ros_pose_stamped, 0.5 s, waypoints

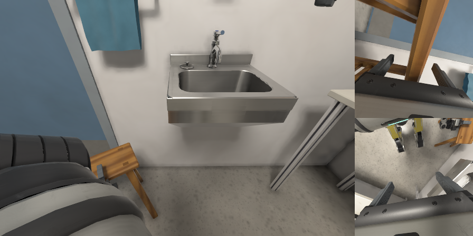R 279 17 1090, 0 0 -100, 0 100 0, 110. L 123 553 485, 25 97 0, 0 0 100, 100. Head 44 36. Camera 102 61 1073, 57 56 -59, 70 -71 0
right_pose: {position: {x: 0.2791, y: 0.0171, z: 1.0901}, orientation: {x: 0.000, y: -1.000, z: -0.001, w: 0.000}}
right_gripper: {position: 0.1100}
left_pose: {position: {x: 0.1228, y: 0.5532, z: 0.4846}, orientation: {x: 0.092, y: 0.702, z: 0.700, w: 0.090}}
left_gripper: {position: 0.1000}
head: {pan: 0.777, tilt: 0.637}

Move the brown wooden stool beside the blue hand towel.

left_pose: {position: {x: 0.1236, y: 0.5586, z: 0.4845}, orientation: {x: 0.090, y: 0.702, z: 0.701, w: 0.089}}
left_gripper: {position: 0.0600}
